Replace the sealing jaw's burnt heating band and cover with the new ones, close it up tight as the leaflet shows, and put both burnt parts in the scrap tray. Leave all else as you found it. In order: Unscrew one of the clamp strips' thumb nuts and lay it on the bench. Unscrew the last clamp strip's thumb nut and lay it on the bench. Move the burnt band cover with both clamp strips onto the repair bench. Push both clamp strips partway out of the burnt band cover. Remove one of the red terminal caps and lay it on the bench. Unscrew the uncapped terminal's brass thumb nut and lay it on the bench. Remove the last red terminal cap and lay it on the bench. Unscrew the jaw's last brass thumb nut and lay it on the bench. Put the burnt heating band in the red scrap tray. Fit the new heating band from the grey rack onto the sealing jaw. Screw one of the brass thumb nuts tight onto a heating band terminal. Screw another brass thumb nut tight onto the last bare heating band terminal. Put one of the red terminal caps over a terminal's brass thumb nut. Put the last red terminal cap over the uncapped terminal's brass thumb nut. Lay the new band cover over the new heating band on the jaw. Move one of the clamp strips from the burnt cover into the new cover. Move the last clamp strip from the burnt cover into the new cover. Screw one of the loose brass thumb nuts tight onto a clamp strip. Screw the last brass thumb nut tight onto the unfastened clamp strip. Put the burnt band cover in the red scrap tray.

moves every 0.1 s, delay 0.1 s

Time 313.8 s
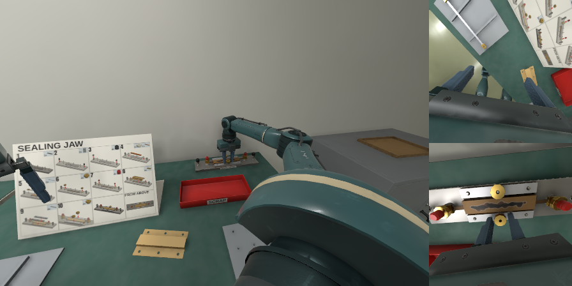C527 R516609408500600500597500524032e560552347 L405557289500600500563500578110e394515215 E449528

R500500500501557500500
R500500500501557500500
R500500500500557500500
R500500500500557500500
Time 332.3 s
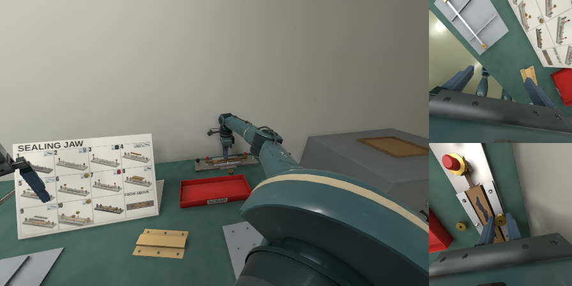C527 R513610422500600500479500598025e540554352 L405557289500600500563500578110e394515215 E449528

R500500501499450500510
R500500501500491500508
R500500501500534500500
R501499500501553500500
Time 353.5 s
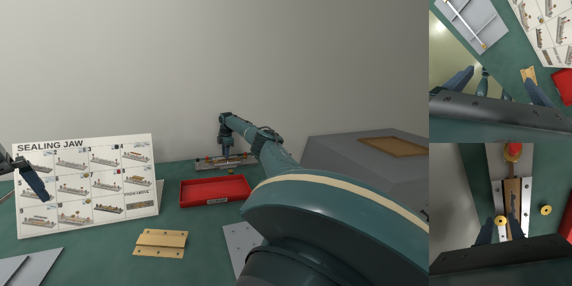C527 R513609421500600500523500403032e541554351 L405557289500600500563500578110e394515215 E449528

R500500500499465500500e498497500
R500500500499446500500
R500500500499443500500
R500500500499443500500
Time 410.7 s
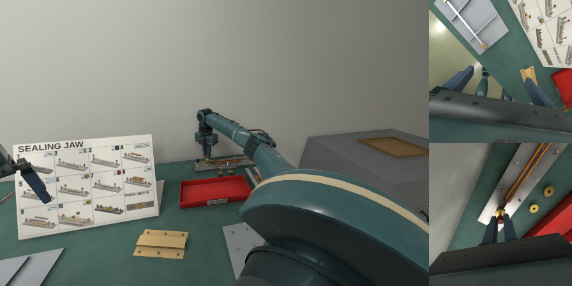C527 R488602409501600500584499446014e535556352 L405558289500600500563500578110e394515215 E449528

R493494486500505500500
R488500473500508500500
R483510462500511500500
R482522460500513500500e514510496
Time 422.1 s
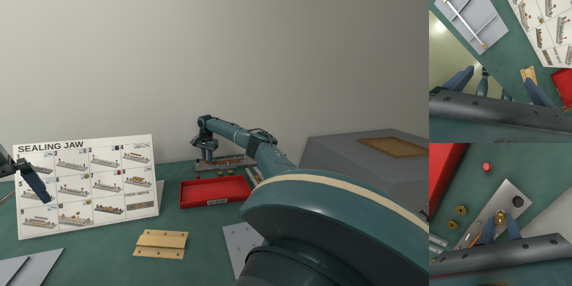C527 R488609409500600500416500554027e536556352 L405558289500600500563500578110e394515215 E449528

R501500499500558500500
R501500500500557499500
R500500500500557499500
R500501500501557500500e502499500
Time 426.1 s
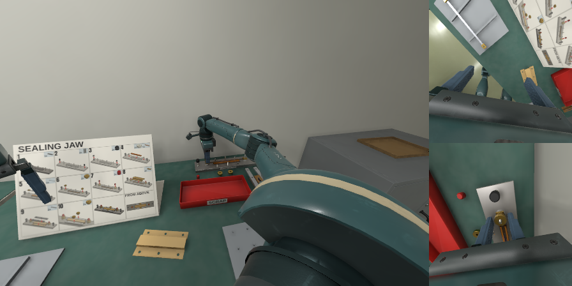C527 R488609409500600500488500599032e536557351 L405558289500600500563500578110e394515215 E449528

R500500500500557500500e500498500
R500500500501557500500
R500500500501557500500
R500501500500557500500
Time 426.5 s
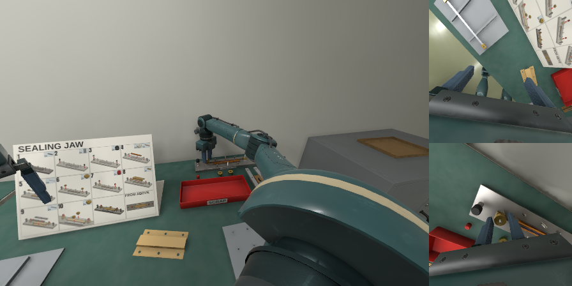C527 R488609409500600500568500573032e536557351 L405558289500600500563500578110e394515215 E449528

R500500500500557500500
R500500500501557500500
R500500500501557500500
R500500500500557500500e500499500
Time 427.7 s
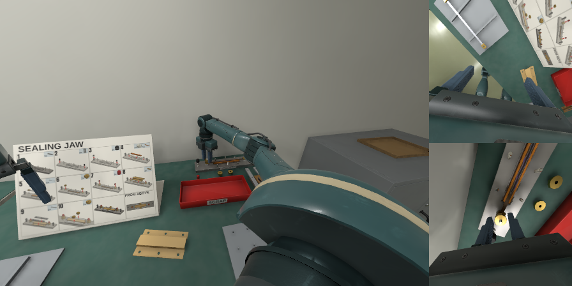C527 R488609409500600500580500440031e535559351 L405558289500600500563500578110e394515215 E449528

R500500500499443500500
R500500500499443500500
R500500500499443500500
R500500500499443500495
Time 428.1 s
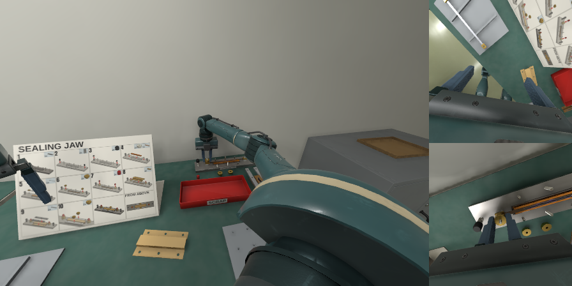C527 R488609409500600500597500523024e536558351 L405558289500600500563500578110e394515215 E449528

R500500500499443500500
R500500500499443500500
R500500500499443500500e500496501
R500500500499443500500
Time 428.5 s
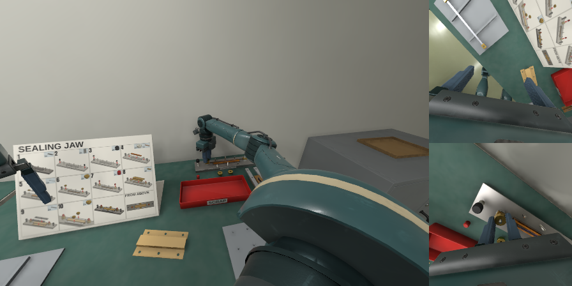C527 R488609409500600500545500589023e536558351 L405558289500600500563500578110e394515215 E449528

R500500500499442500500
R500500500499442500500
R500500500499443500500
R500499500499443500500
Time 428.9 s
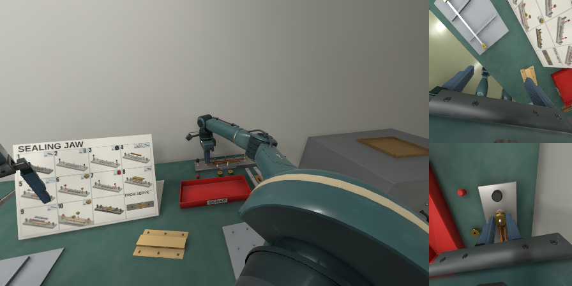C527 R488609409500600501459499591023e537556351 L405558289500600500563500578110e394515215 E449528

R500499500499447500500e500495501
R500500500499467500500
hold
hold
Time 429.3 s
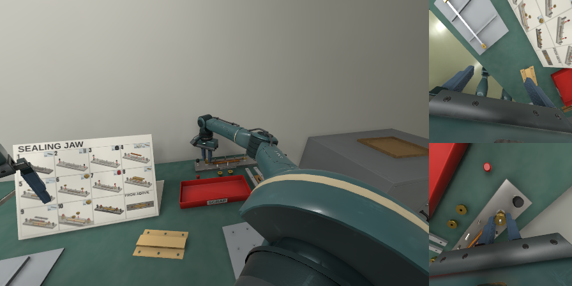C527 R488609409500600501409500542023e537555352 L405558289500600500563500578110e394515215 E449528

hold
R500500500500524500510
R500500500500549500509
R500500500500556499500
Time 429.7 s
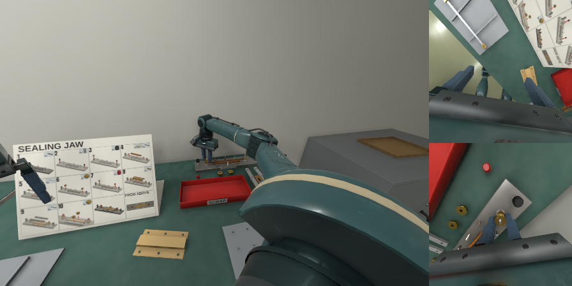C527 R488609409500600500416499554026e537555352 L405558289500600500563500578110e394515215 E449528

R500500500500557499500
R500500499500557500500
R500500500501557500500
R500500500501557500500e501500500
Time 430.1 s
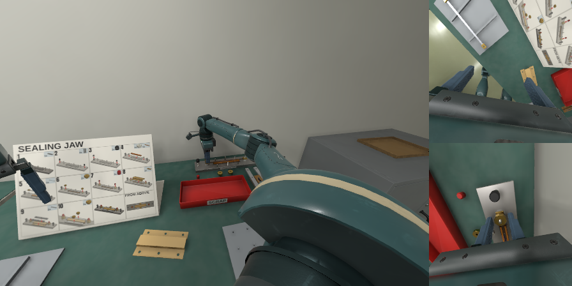C527 R488608409500600500487500599032e536557351 L405558289500600500563500578110e394515215 E449528

R499500500501557500500
R500499500500557500500
R500500500500557500500
R500500500501557500500e501500500
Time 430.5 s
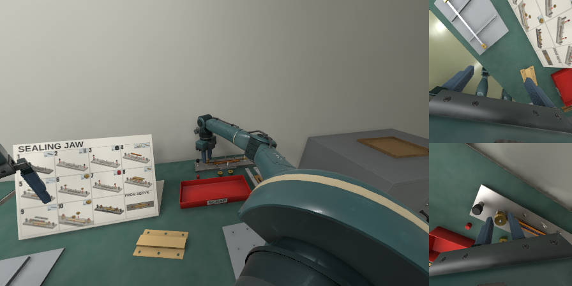C527 R488608409500600500568500573032e536557351 L405558289500600500563500578110e394515215 E449528

R500500499501557500500
R500500500500557500500
R500501500500557500500
R500500500500557500500
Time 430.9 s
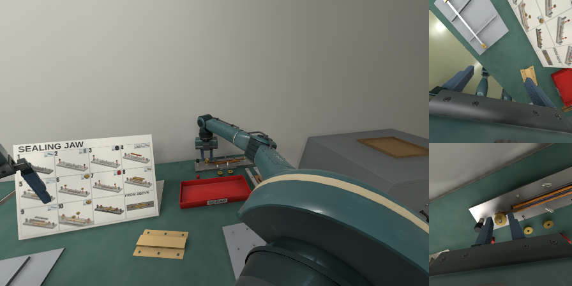C527 R488608409500600500600500494032e536558351 L405558289500600500563500578110e394515215 E449528

R500500500501557500500e501500500
R500500500501557500500
R500500500500549500486
R500500500500508500500
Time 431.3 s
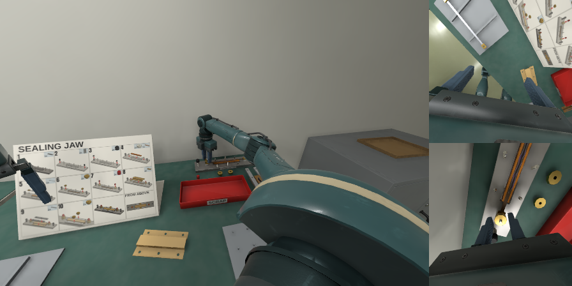C527 R488609409500600500559500419032e536559351 L405558289500600500563500578110e394515215 E449528

R500500500500465500500
R500500500500446500500
R500500500499443500500
R500500500499443500500e501494501
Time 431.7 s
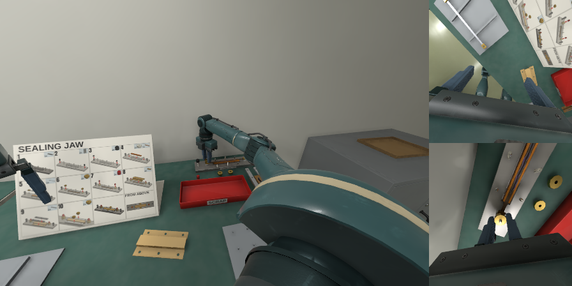C527 R488609409500600500580500440025e536559351 L405558289500600500563500578110e394515215 E449528

R500500500500443500500
R500500501500443500500
R500500501499443500500
R500500500499443500500
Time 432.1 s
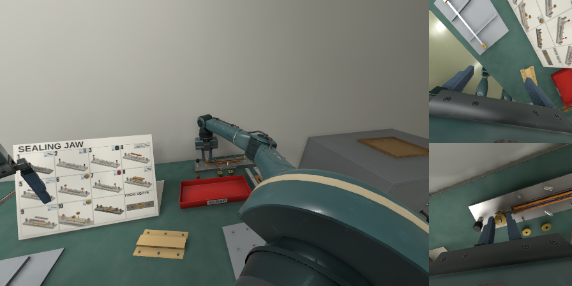C527 R488608409500600500597500523024e536557351 L405558289500600500563500578110e394515215 E449528

R500500500499443500500
R500500500499443500500
R500500500499443501500
R500500500499443501500
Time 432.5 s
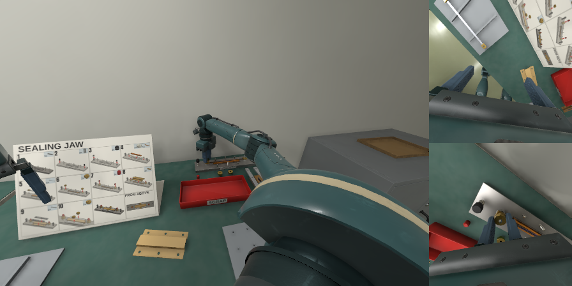C527 R488608409501600500544500590024e536557351 L405558289500600500563500578110e394515215 E449528

R500500500499443500500e500495501
R500500500499443500500
R500500500499443500500
R500500500499443500500
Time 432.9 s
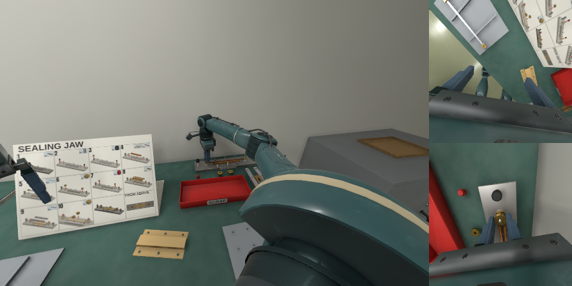C527 R488608409500600500460500591024e537556352 L405558289500600500563500578110e394515215 E449528

R500499500500450500510
R500500500500491500508
R500500500500535500500
R500500500500554499500e498499500
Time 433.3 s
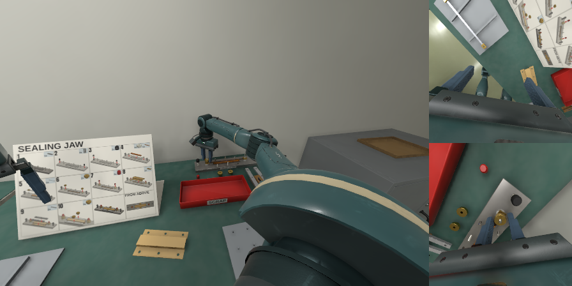C527 R488608409500600500417500556032e537556352 L405558289500600500563500578110e394515215 E449528

R500500500500557499500
R499500500501557500500
R500500499501557500500
R500500500501557500500
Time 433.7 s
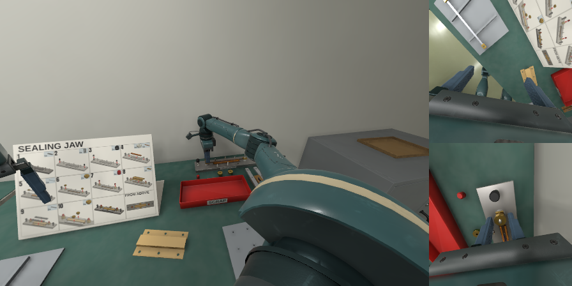C527 R488608409500600500487500599032e536556351 L405558289500600500563500578110e394515215 E449528

R500500500500557500500
R500500500500557500500e499500500
R500500500501557500500
R500500500501557500500
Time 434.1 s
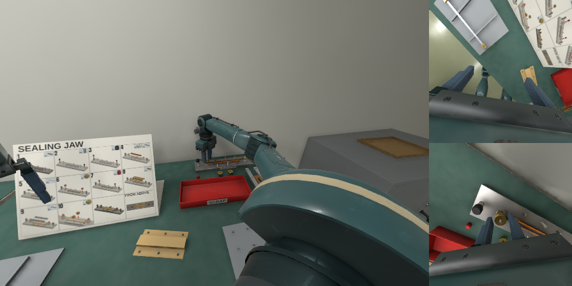C527 R488608409500600500568500573032e536557351 L405558289500600500563500578110e394515215 E449528

R500500500500557500500
R500500500500557500500e499500500
R500500500500557500500
R500500500501557500500
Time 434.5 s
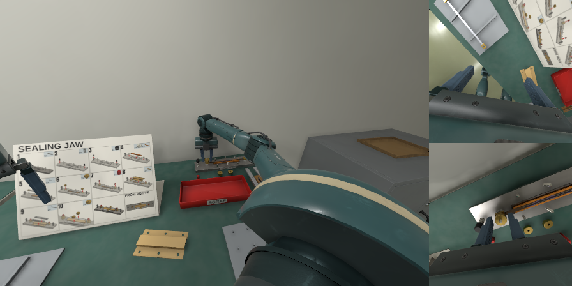C527 R488608409500600500600500494032e536558351 L405558289500600500563500578110e394515215 E449528

R500501500501557500500
R500500500500557500500
R500500500500549500486e500499500
R500500500500508500500
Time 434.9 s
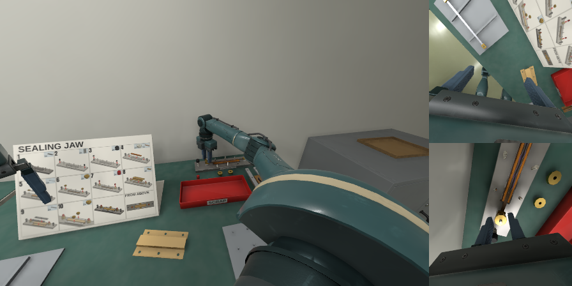C527 R488608409500600500559500420032e535560351 L405558289500600500563500578110e394515215 E449528

R500499500500465500500
R500499500500447500500
R500499500499443500500
R500499500499443500500
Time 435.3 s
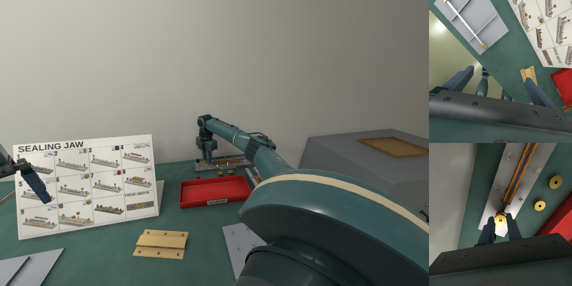C527 R488608409500600500573500432025e536559351 L405558289500600500563500578110e394515215 E449528

R500499500499443500500
R500499500499443500500
R500499500500443500500e501495502
R500499500500443500500
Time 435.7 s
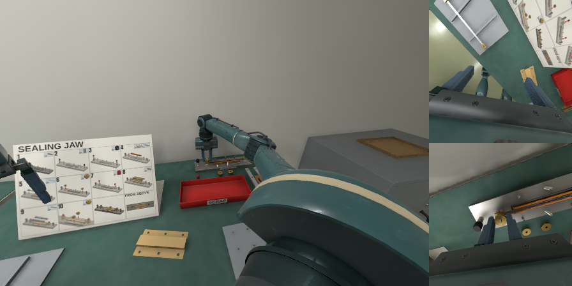C527 R488608409500600500597500523025e536558351 L405558289500600500563500578110e394515215 E449528

R500499500499443500500
R500499500499443500500
R500499500499442500500
R500499500499442501500
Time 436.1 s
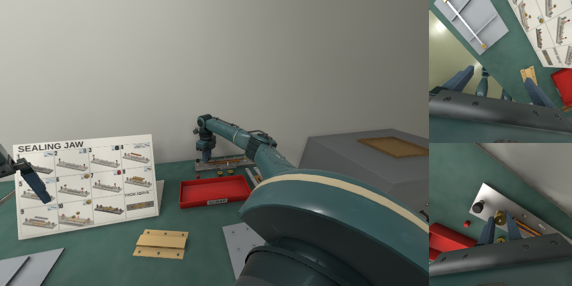C527 R488608409501600500545500589025e536557351 L405558289500600500563500578110e394515215 E449528

R500499500499443501500
R500499500499443500500e500495501
R500499500499443500500
R500499500499443500500
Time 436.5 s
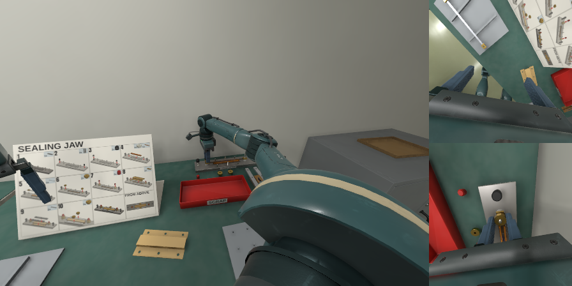C527 R488608409500600500459500591025e537556351 L405558289500600500563500578110e394515215 E449528

R500499500499447500500
R500499500500467500500
R500499500500489500500
hold
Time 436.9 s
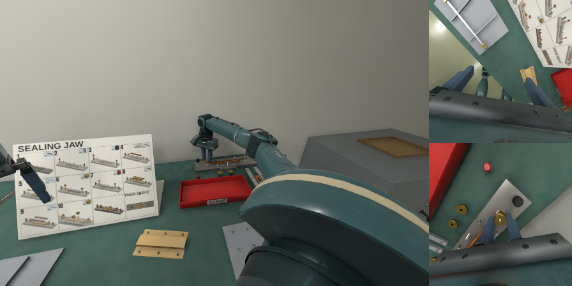C527 R488608409500600500409500542025e537555351 L405558289500600500563500578110e394515215 E449528

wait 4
R500498499
hold
hold
hold
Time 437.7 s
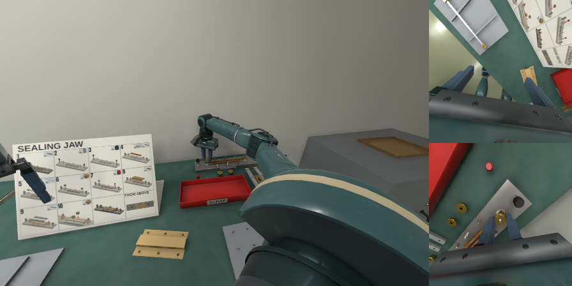C527 R488608409500600500409500541025e537555351 L405558289500600500563500578110e394515215 E449528

R500498500500524500510
R500498500500548499507
R500498500500556499500e499498499
R500501499501557500500
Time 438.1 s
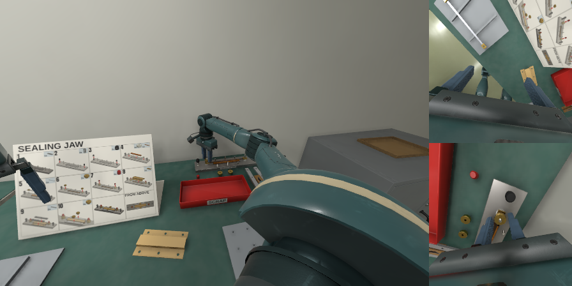C527 R488607409500600500437500578032e536556352 L405558289500600500563500578110e394515215 E449528

R500501500501557500500
R500500500500557500500
R500500500500557500500
R500501500500558500500
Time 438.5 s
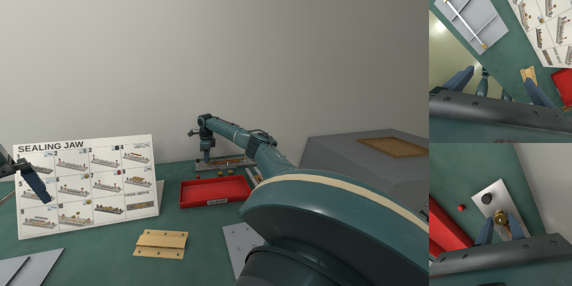C527 R488608409500600500520500598032e536556351 L405558289500600500563500578110e394515215 E449528

R500500500500557500500e499501500
R500500500501557499500
R500500500501557499500
R499500499500557500500
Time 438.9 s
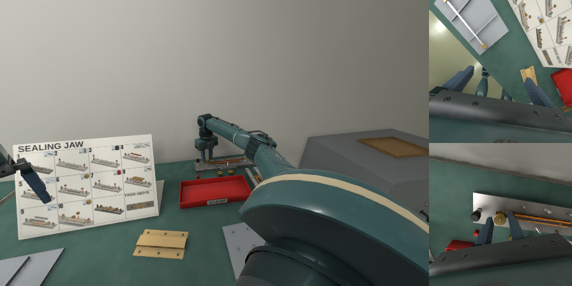C527 R488608409500600500588499547032e536557351 L405558289500600500563500578110e394515215 E449528

R500500500500557500500e500498500
R501500500501557500500
R500499500501557500500
R500500500501557500500
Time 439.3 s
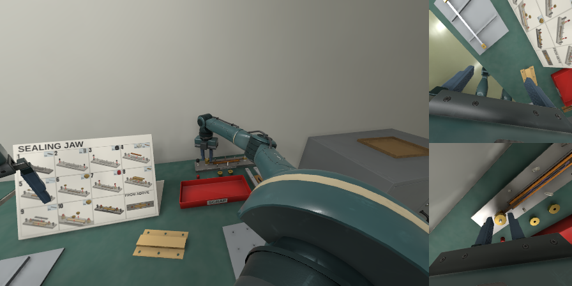C527 R488608409500600500592500462032e536557351 L405558289500600500563500578110e394515215 E449528

R500501500501557500500
R500500500500549500487
R500500500500508500500
R500500500500465500500
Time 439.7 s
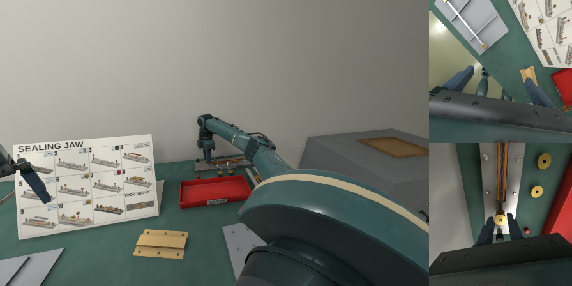C527 R488608409500600500544500410025e535559351 L405558289500600500563500578110e394515215 E449528

R500500500499446500500
R500500500499443500500e501496500
R500500500499443500495
R500500500499443500500
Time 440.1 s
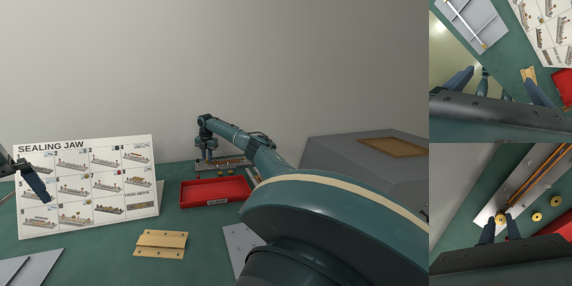C527 R488608409500600500595500469024e536558351 L405558289500600500563500578110e394515215 E449528

R500500500499443500500
R500500500499443500500
R500500500499443500500e501496500
R500500500499443500500
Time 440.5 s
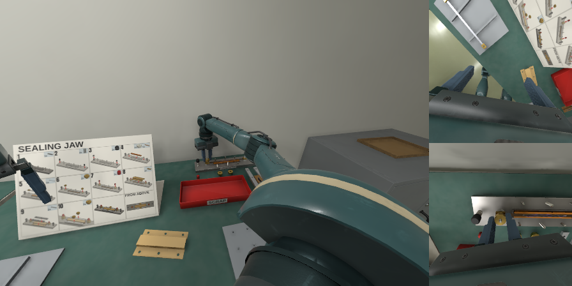C527 R488608409500600500585500553023e536558351 L405558289500600500563500578110e394515215 E449528

R500500500499442500500
R500500500499443500500
R500500500499443501500
R500500500499443501500
